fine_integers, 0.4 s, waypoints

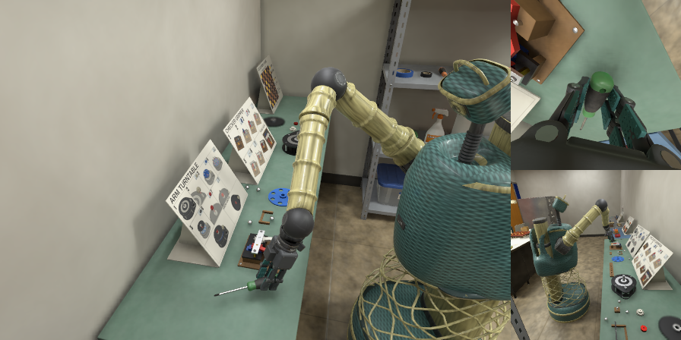R 690 218 57, 37 5 -93, -26 96 -5, 32. Base. Camera 725 900 885, -1 -84 -53, -100 2 -2
69014,21839,5678,-3726,27383,-8,3222,0,0,0

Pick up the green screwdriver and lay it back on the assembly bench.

70883,11978,9794,-10387,24223,-1669,162,-5,0,2
